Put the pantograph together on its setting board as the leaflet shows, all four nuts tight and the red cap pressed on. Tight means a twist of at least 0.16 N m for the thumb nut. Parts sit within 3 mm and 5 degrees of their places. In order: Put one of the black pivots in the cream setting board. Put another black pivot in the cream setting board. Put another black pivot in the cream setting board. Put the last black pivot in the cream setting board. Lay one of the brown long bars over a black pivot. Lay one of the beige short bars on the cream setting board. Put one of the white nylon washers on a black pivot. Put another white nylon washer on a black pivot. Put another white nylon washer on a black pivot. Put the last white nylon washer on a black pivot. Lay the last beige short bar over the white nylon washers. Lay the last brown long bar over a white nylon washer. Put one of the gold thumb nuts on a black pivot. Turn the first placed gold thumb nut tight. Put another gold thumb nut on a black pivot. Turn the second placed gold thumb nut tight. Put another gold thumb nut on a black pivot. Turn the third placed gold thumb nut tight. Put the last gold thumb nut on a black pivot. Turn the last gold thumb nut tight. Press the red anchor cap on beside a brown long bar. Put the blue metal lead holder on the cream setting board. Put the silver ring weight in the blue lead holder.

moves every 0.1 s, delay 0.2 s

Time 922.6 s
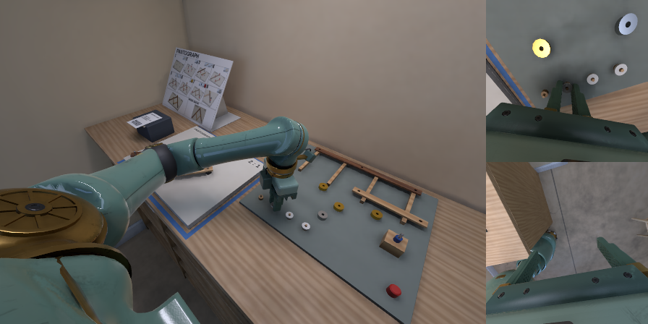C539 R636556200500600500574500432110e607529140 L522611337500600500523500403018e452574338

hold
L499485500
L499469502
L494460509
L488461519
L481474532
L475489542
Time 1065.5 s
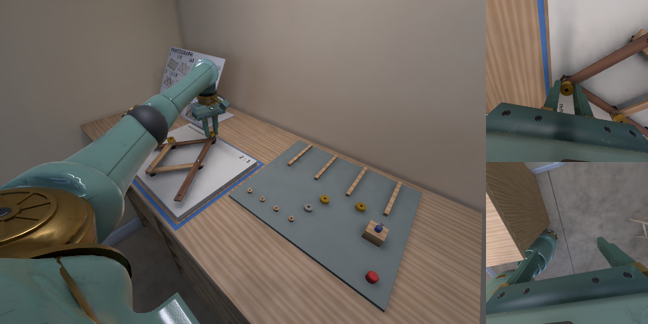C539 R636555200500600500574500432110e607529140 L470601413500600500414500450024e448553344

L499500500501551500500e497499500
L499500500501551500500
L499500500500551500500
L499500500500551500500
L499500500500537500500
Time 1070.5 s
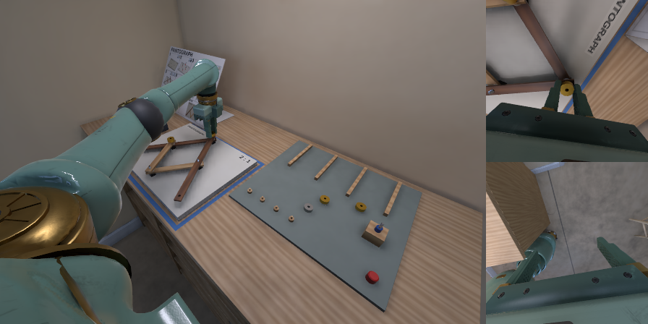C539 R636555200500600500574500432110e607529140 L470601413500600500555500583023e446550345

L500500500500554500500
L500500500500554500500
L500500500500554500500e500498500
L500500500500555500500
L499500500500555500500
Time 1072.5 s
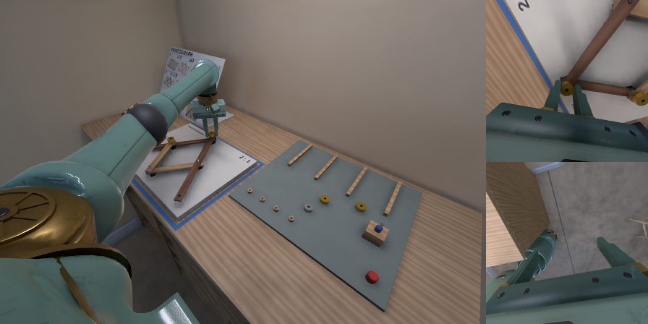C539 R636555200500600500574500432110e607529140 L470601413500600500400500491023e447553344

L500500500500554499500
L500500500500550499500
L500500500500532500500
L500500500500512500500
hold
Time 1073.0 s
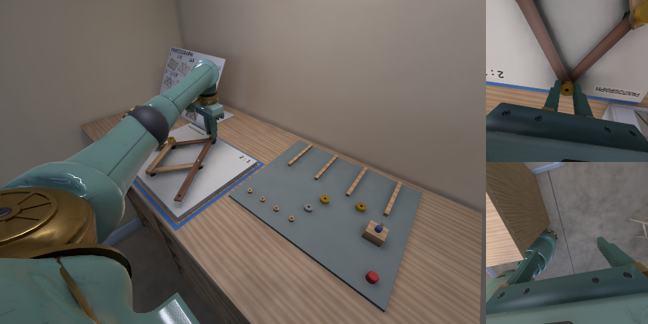C539 R636555200500600500574500432110e607529140 L470601413500600500438500578023e448554344

hold
L500500500500478500515
L500500500501455500510
L500500500501446500500
L500500500500446500500
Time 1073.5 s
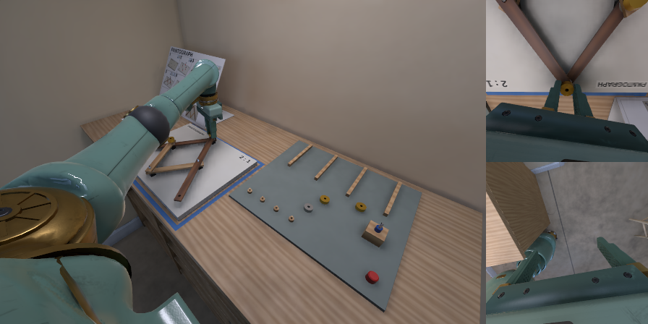C539 R636555200500600500574500432110e607529140 L470601413500600500437500577025e449554344

L500499500500445500500e499495500
L500499499500445500500
L499499499500445500500
L499500500500446500500
L500500500500446500500
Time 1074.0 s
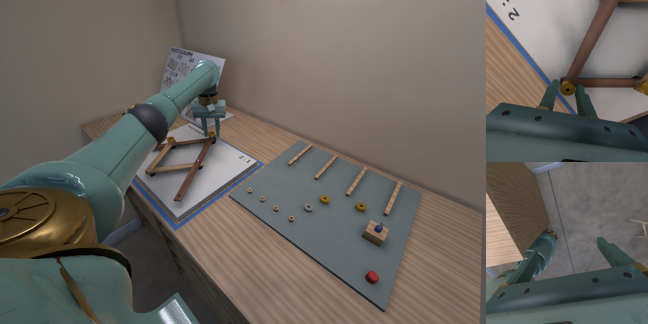C539 R636555200500600500574500432110e607529140 L470601413500600500401500488033e448553344

L500499500500446500500
L500499499500446500500
L500500499500446500500
L499500500500445500500
L499499500500445500500
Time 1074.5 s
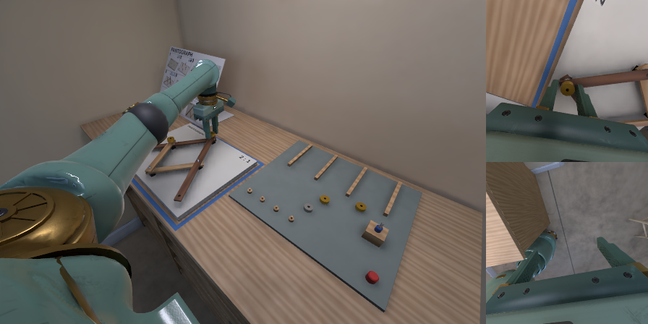C539 R636555200500600500574500432110e607529140 L470601413500600500457500410033e448552344

L500499499500446500500
L500499499500446500500
L500500500500446500500e498496500
L500500500500446500500
L499499500500445500500
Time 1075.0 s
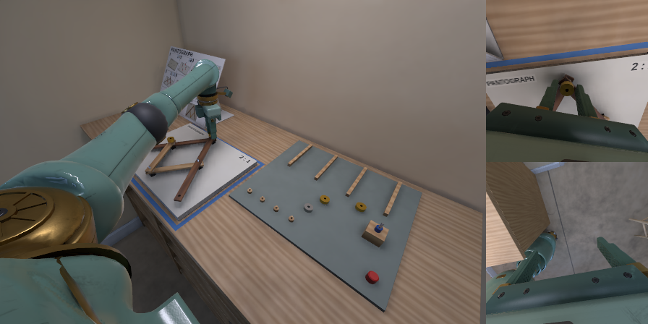C539 R636555200500600500574500432110e607529140 L470601413500600500554500416033e448552344

L500499499500445499500
L499499499500446500500
L499500500500446500500
L500500500500446500500
L500499500500446500500
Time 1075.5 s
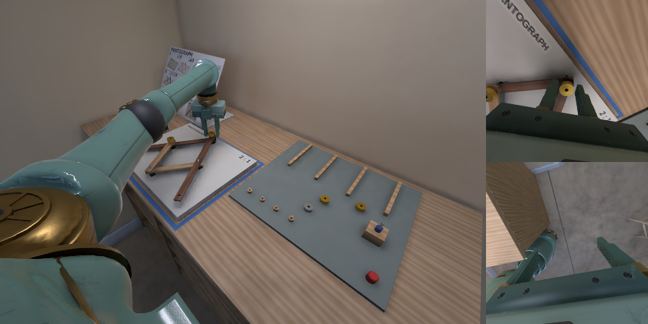C539 R636555200500600500574500432110e607529140 L470601413500600500600500501033e447551345

L499499500500445500500
L500499499500445500500
L500499499500446500500
L500499500500446500500e498495499
L499500500501445500500
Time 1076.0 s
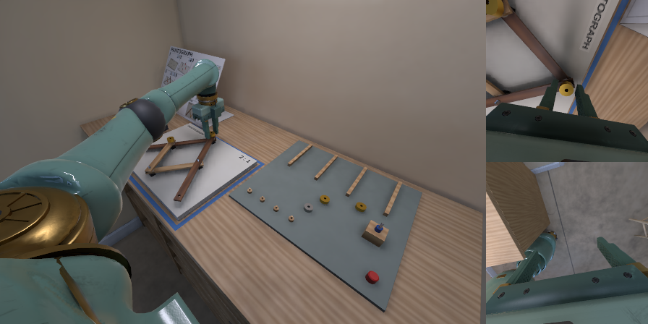C539 R636555200500600500574500432110e607529140 L470601413500600500552500585033e447550345

L499500500501449500500
L500500499500468500500
hold
hold
hold
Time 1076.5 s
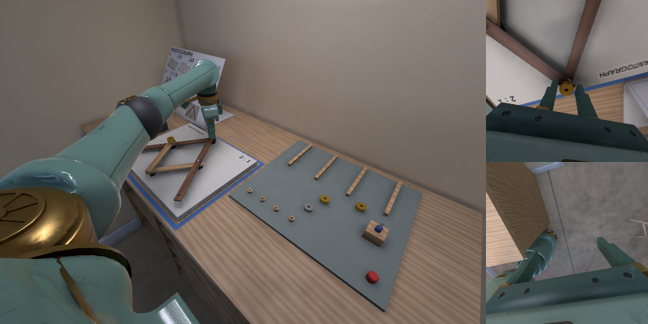C539 R636555200500600500574500432110e607529140 L470601413500600500468500595033e446549345

L500499500500523499486
L500499500500545499500
L500500499500554500500
L500500499500554500500
L499499500500554500500
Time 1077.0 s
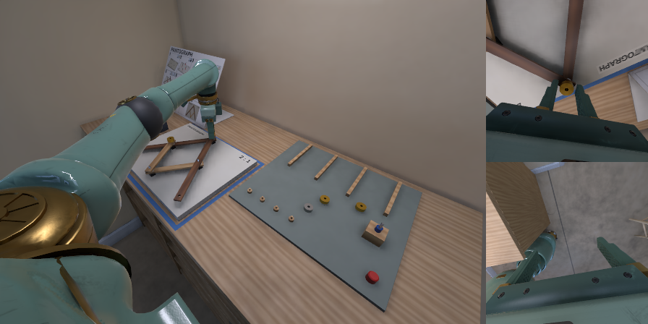C539 R636555200500600500574500432110e607529140 L470601413501600500498500600033e446549345

L499499500500554500500
L500500500500555500500
L500500500500555500500
L500499500500554500494
L500499500501554500500
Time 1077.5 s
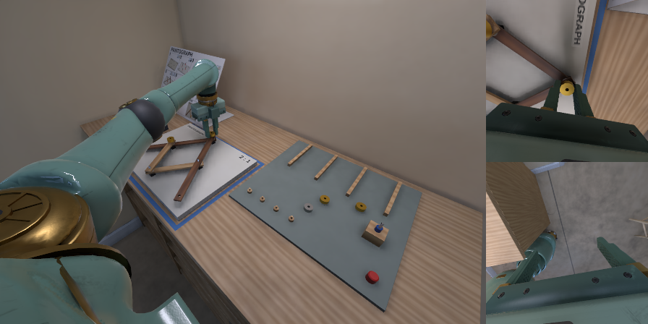C539 R636555200500600500574500432110e607529140 L470601413500600499584500555025e447551345

L499500500501555500500e498499501
L499500500500555500500
L500499500500554500500
L500499500500554500500
L500499500500555500500
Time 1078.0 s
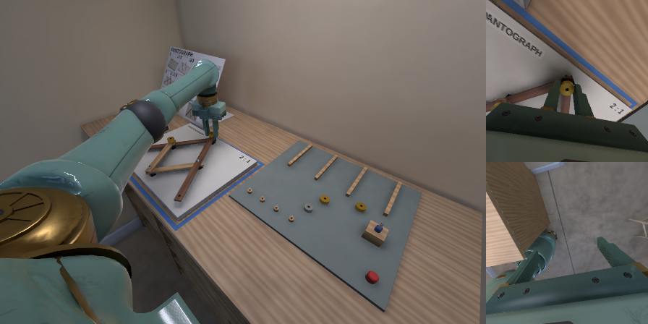C539 R636555200500600500574500432110e607529140 L470601413500600499591500458025e447551345

L500500500501555500500
L500500500501555500500
L500499500500554500500
L500499501500554500500
L500499501500555500500
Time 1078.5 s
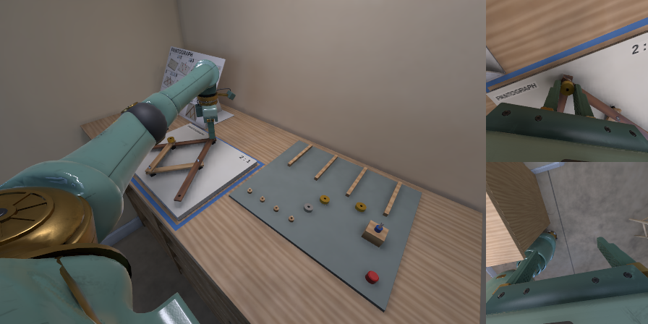C539 R636555200500600500574500432110e607529140 L470601413499600500513500401025e447552344

L500499500501555499500
L500499500501554499500
L500499500500554500500
L500499500500555500500e499498500
L500499500500554499500
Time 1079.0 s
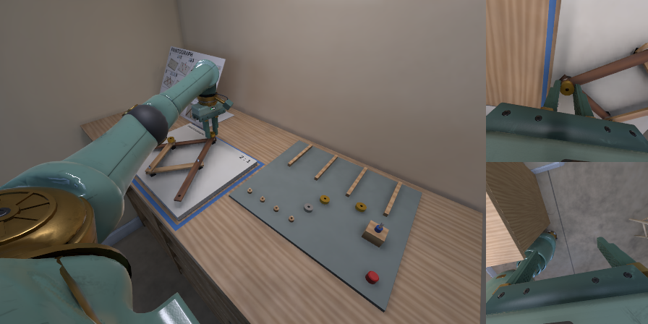C539 R636555200500600500574500432110e607529140 L470601413500600500423500436025e448553344

L500499500500554499500
L500499500501555500500
L501499500501555500500
L500499500500554499500
L500499500500550499500
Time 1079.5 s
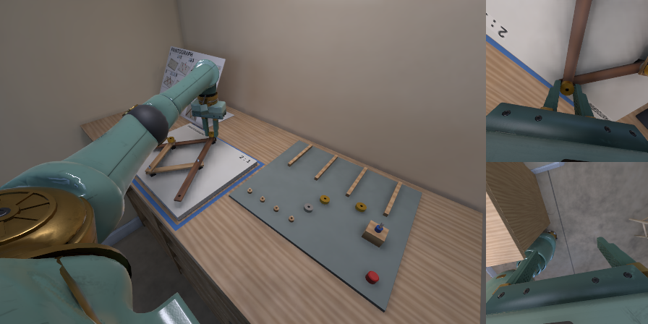C539 R636555200500600500574500432110e607529140 L470601413500600500405499532025e448553344

L500499499500532500500
L500499499500512500500
hold
hold
hold
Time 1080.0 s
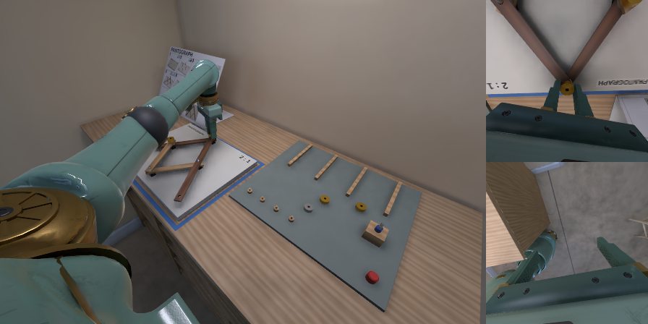C539 R636555200500600500574500432110e607529140 L470601413500600501447500585025e448554344

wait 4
L500499500500478500514
L500499500500456500509
L500499499500446500500
L499500499500445500500
L499500500500446500500
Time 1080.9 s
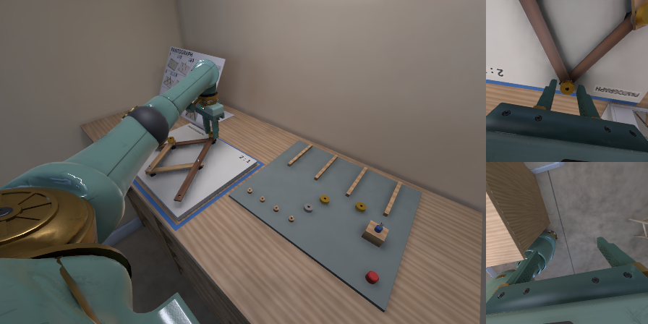C539 R636555200500600500574500432110e607529140 L470601413500600501423500564035e448554344

L499499500500446500500
L500499500500445500500
L499500500500446500500
L499500500500446500500
L500499500500446500500
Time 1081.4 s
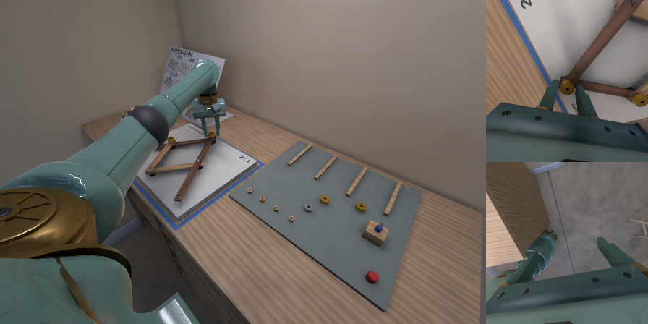C539 R636555200500600500574500432110e607529140 L470601413500600500405500469034e448554344

L500499499500446500500
L500500499500446500500e497496500
L499500500500445500500
L499499500500445500500
L500499499500446500500
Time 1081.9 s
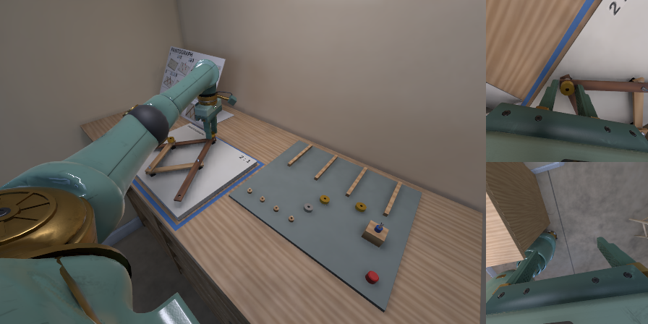C539 R636555200500600500574500432110e607529140 L470601413499600500475500403034e448553344

L500499499500446500500
L500499500500446499500
L500500500500446499500
L500500499500445500500
L500499499500446500500
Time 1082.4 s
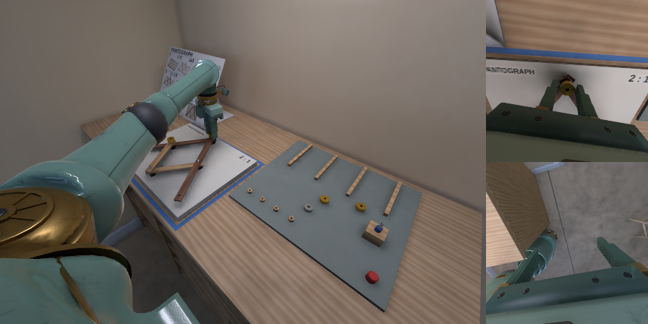C539 R636555200500600500574500432110e607529140 L470601413500600500569500427034e448552344

L500499499500446500500
L500499500500446500500
L500500500500446500500
L500500500500446500500
L500499499500446500500e497496500
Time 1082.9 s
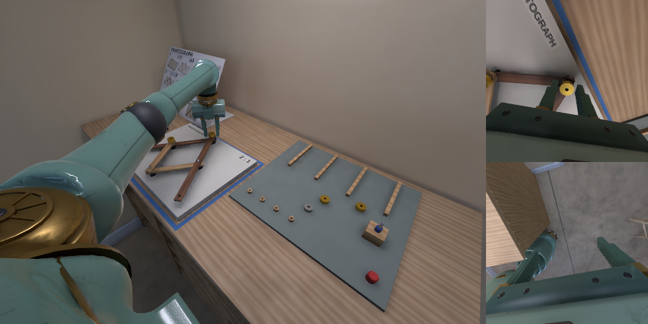C539 R636555200500600500574500432110e607529140 L470601413500600500598500520034e447552344

L500499499500445500500
L499499500500445500500
L499499500500446499500
L500500500500446500500
L499500499500449500500
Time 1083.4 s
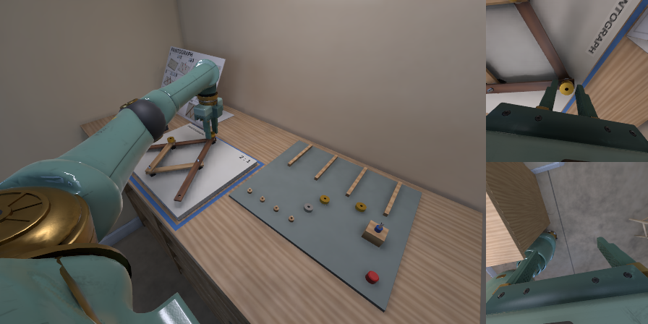C539 R636555200500600500574500432110e607529140 L470601413500600500535500593034e447550345

L500499500501468500500
hold
L500500500500498500500
L500500499
hold
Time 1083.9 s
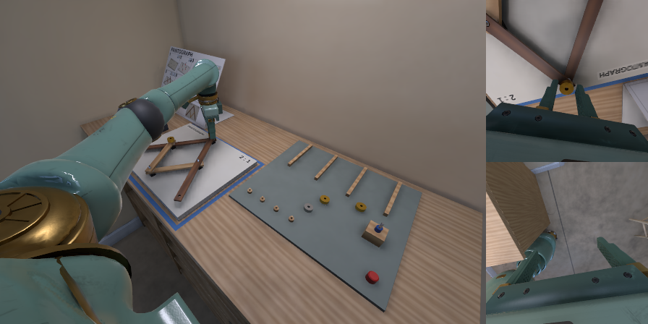C539 R636555200500600500574500432110e607529140 L470601413500600500468500595034e446550345

hold
L499499500500523500486
L499499500500545500500
L500500500500554500500
L500500500500555500500
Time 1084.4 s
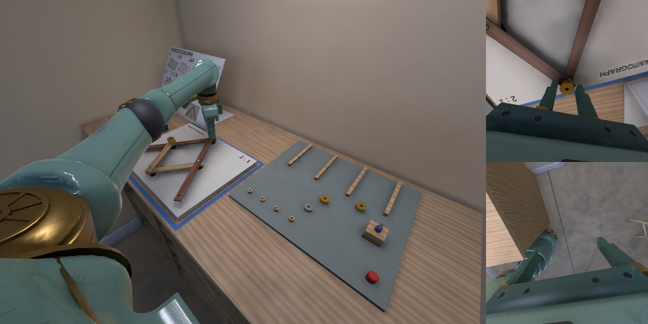C539 R636555200500600500574500432110e607529140 L470601413500600500480500598024e446550345

L499500500500555500495
L499500500500554500500
L499500500500554500500
L499500500500554500500e501498500
L499500500500555500500
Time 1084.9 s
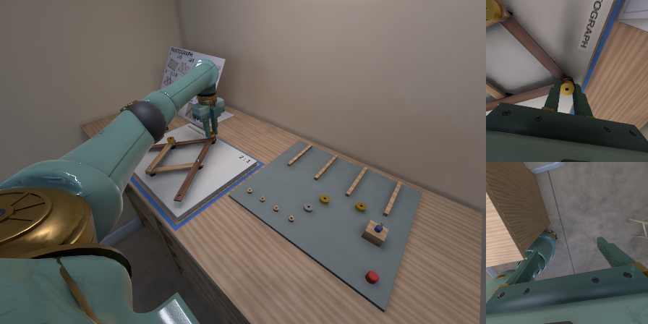C539 R636555200500600500574500432110e607529140 L470601413501600500572500569023e447551345

L499500501501555501500
L499500500501555501500
L499500500500554500500
L499500500500554500500
L499500500500554501500
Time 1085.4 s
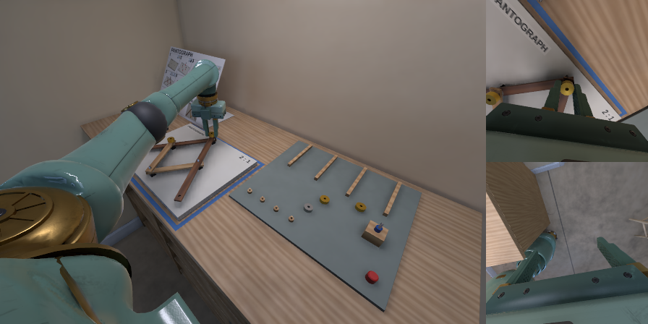C539 R636555200500600500574500432110e607529140 L470601413500600500597500476023e447552345

L499500500501554501500
L499500500501555500500
L499500501500555500500
L499500501500554501500
L499500501501554501500
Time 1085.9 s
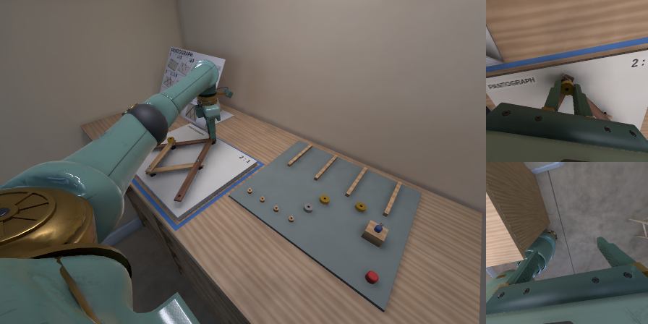C539 R636555200500600500574500432110e607529140 L470601413500600500531500405023e448553344

L499500500501554500500
L499500501501555500500e496500500
L499500501501555500500
L499500500501554500500
L499500500501554500500
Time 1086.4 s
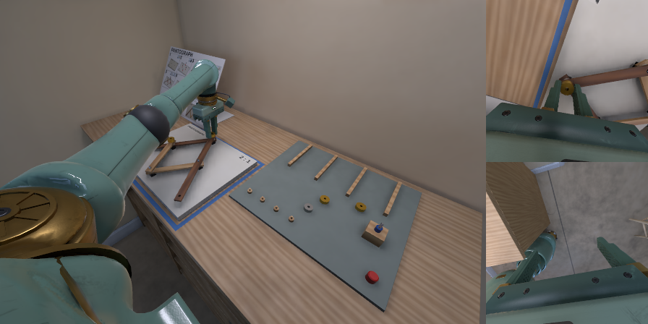C539 R636555200500600500574500432110e607529140 L470601413500600500436500423023e448553344

L499500501500554500500
L500500501500555500500
L500500500501555500500
L499500500501552500500
L499500500500536500500
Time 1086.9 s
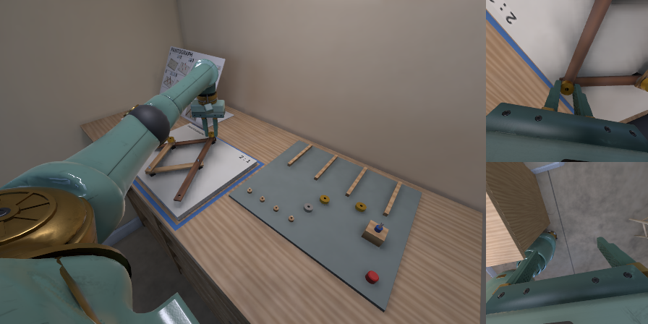C539 R636555200500600500574500432110e607529140 L470601413500600500401501513023e449553344

L499500500500521501500
L500500500501513501500
L499500500501511500500
L499500500500511500500
L499500501500512500500
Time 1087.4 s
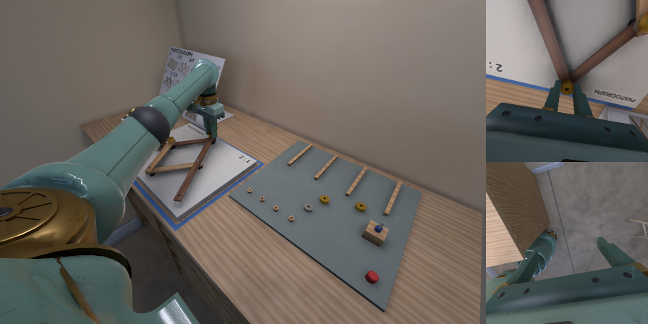C539 R636555200500600500574500432110e607529140 L470601413500600500426500567023e448554344

L499500500500512500500
L500499500501511500500
L501499500501511501500e508509499
L499500499500508501500e512513498
hold
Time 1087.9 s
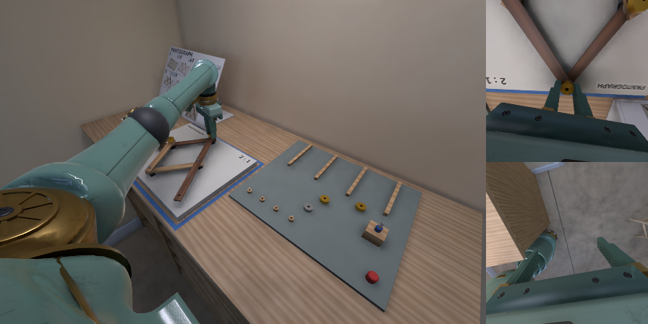C539 R636555200500600500574500432110e607529140 L470601413501600500442500581023e448555344

L499501499
hold
L499501499500500500515
L499500501500487500511
L500499501500465500500
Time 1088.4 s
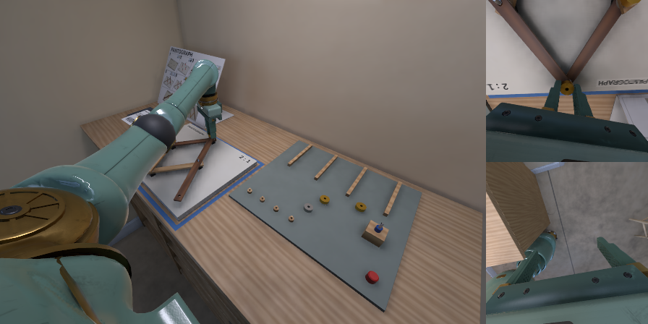C539 R636555200500600500574500432110e607529140 L470601413500600501448500585023e451558344

L501499500499450500500
L500499500500446500500
L500499500500446500500
L499500500500446500500
L500499500500446500500
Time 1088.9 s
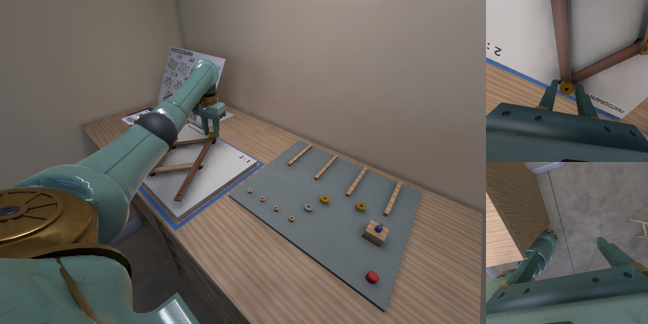C539 R636555200500600500574500432110e607529140 L470601413500600500407500537034e452557344

L500499500500446500500
L500499500500445500500
L500500499500445500500
L500500499500446500500
L500500500500446500500
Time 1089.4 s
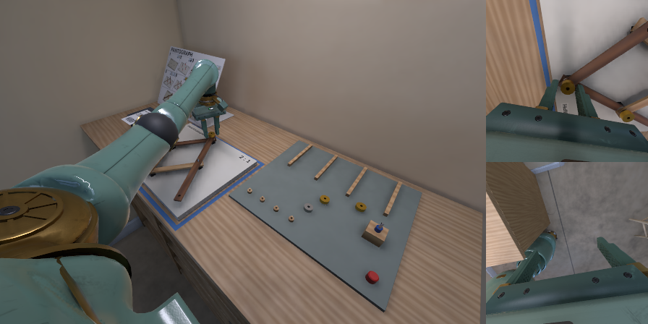C539 R636555200500600500574500432110e607529140 L470601414500600500419500441034e453557344

L500499500500446500500
L500499499500446500500
L499500499500446500500
L499500500500445500500
L500500500500446500500
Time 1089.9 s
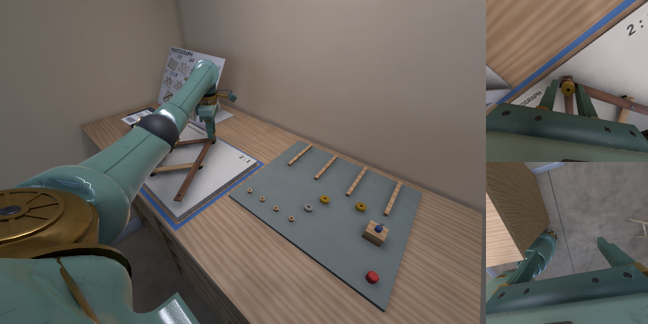C539 R636555200500600500574500432110e607529140 L470601413500600500506500400034e453558344

L500499499500446500500
L500499499500445500500
L500499500500446500500e499497501
L500500500500446500500
L499499499500446499500
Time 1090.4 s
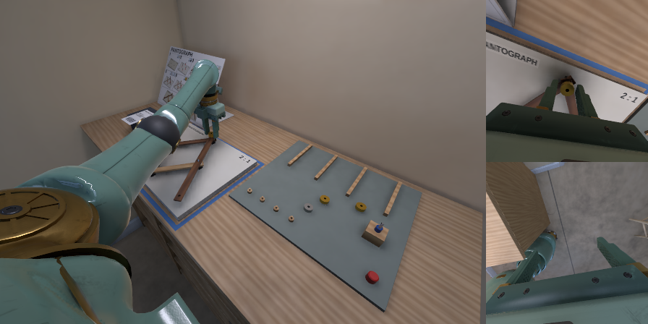C539 R636555200500600500574500432110e607529140 L470601413500600500588501452034e453559344

L499499499500445499500
L499500500500445500500
L500500500500446500500
L500499500500446500500
L500499500500446500500
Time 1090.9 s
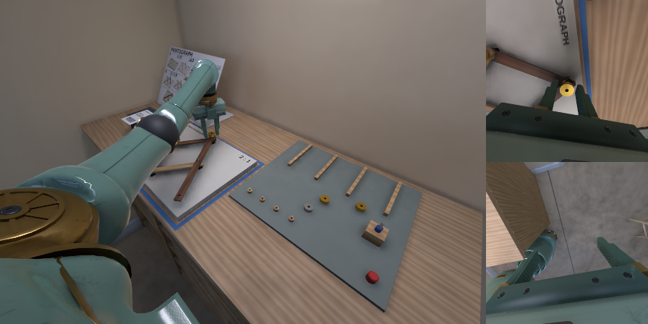C539 R636555200500600500574500432110e607529140 L470601413500600500587500549034e453558344

L500500499500446500500
L500500499500446500500
L499500500500446500500
L499499500500460500500
L500499500501481500500
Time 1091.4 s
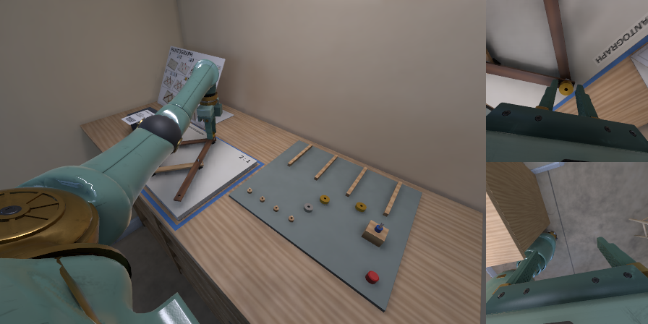C539 R636555200500600500574500432110e607529140 L470601413500600500506500600034e454559344

hold
L500500499500500500500
hold
L500500500500500500485
L500499500500514500500
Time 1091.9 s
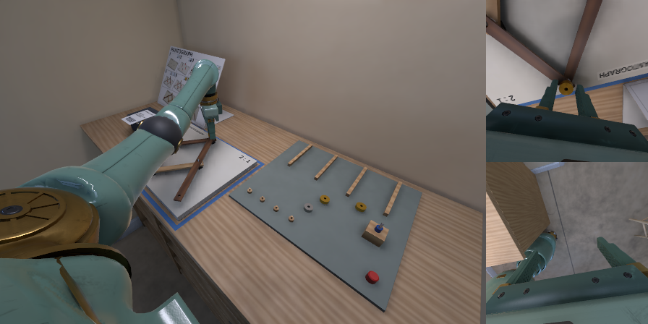C539 R636555200500600500574500432110e607529140 L470601413500600500469500595034e455559343

L500499500500536500500
L499500500500550500500
L499500500500554500494
L499499500500555500500
L500499500500554500500
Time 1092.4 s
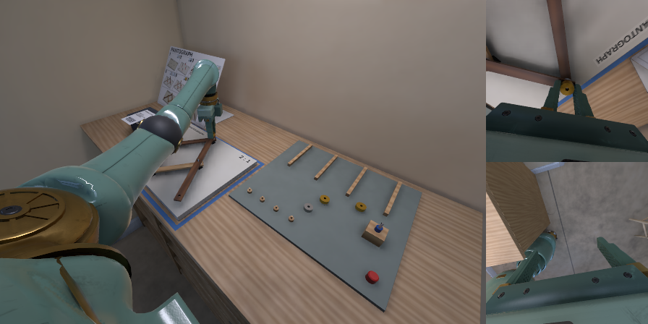C539 R636555200500600500574500432110e607529140 L470601413500600500523500597025e455559344

L500499500500554500500
L500500500500554500500
L499500500500555500500
L499500500500555500500
L499499500500555500500
